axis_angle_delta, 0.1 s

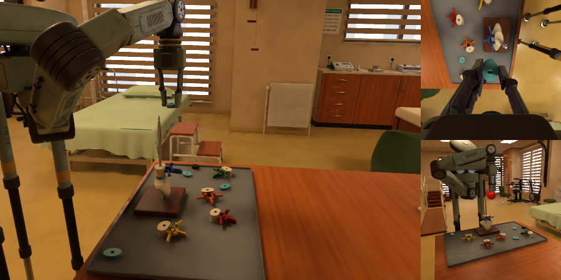R 519 159 333, 0 0 -100, -98 -22 0, 27. Base. Camera 874 -642 501, -26 91 -32, 96 29 2

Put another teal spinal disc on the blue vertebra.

position: -1.3 -2.3 0.3; rotation: -0.66 0.73 0.16 0.5; gripper: 2.1
base: 0.0 0.0 0.0
